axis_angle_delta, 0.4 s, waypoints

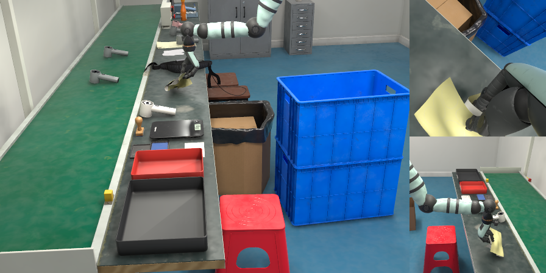R 528 -79 86, 60 5 -80, -80 -7 -60, 0, tips 16 38 125, 21 52 126, 5 50 126, -11 47 122, -28 48 109. Base. Camera 463 2209 792, -1 -91 -42, -100 3 -4

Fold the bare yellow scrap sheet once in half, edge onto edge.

position: -2.0 1.3 -3.3; rotation: 0.03 -0.27 0.96 1.4; thumb: 0.1 1.6 -0.5; index: -0.1 -1.0 -0.4; middle: 0.0 -0.3 -0.2; ring: 0.0 -0.1 0.0; little: 0.0 0.0 0.0
base: 0.0 0.0 0.0
